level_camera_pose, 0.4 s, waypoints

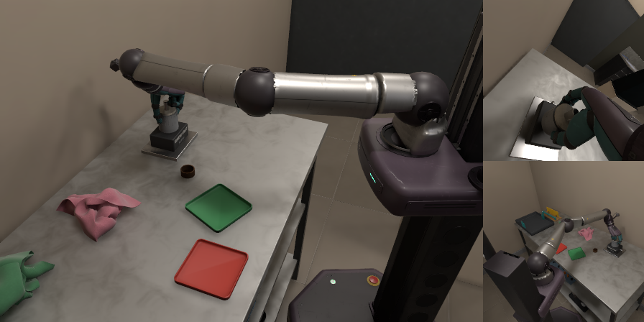R -209 657 1073, 0 100 1, 53 0 85, 51, tips 16 13 124, 24 79 125, 7 80 125, -10 43 55, -22 42 51. Base. Camera 766, 1 61 79, 100 -2 0
R448664518500600501553500585051t500500500i500500500m500500500r500500500l500500500 B500500500

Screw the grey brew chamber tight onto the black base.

R448664518500600501572499570036t498519497i499487498m499487498l501499501
